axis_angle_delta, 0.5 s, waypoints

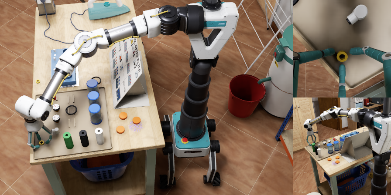R 361 -834 876, 0 0 -100, 87 50 0, 37, tips 0 -25 199, 22 13 199, -22 13 199. Base. Camera 1321 -378 2414, -62 4 -78, 5 100 1

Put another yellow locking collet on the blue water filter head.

position: 0.0 0.0 -0.3; rotation: -0.15 0.98 0.15 0.2; gripper: 2.4; thumb: 0.0 0.7 0.0; index: -0.6 -0.3 0.0; middle: 0.6 -0.3 0.0
base: 0.0 0.0 0.0
